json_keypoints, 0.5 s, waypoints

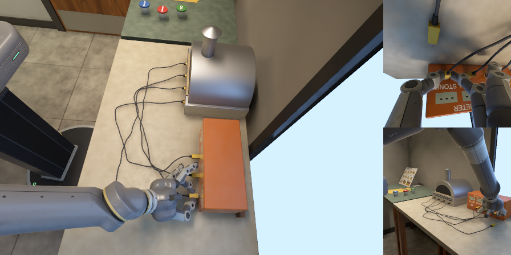R 742 -182 52, 63 28 -72, -29 95 11, 8, tips 0 -17 175, 30 102 174, 0 15 178, -30 95 177. Camera 699 -285 738, 1 46 -89, 99 15 9
{"arm": {"points": [666.2, -214.8, 139.2, 746.2, -195.1, 50.9, 738.0, -168.3, 53.9], "thumb": [0.0, -16.7, 175.1], "index": [30.3, 102.0, 174.0], "middle": [0.0, 14.9, 178.0], "ring": [-30.3, 94.5, 176.7]}}

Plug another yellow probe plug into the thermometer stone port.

{"arm": {"points": [671.8, -213.3, 136.6, 750.7, -189.6, 48.8, 744.8, -170.6, 51.0], "thumb": [0.0, 3.5, 165.9], "index": [30.3, 107.6, 170.1], "middle": [0.0, -20.2, 159.0], "ring": [-30.3, 94.5, 176.8]}}
